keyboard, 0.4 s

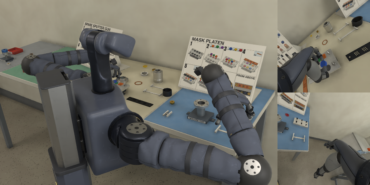R 299 588 922, 0 100 0, 91 0 42, 96, tips 15 -12 123, 21 106 124, 4 106 125, -13 107 122, -28 104 102. L -171 706 1520, 1 100 0, -57 1 -82, 11, tips 17 -28 107, 18 -64 108, 6 -44 66, -10 -42 58, -22 -41 53. Base. Camera 785, -2 45 89, 100 5 0

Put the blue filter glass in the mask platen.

L> a8 f26 w1 x11 thumb 0 3 1 index 0 -2 1 middle 0 -1 -1 ring 0 0 -1 little 0 -1 0
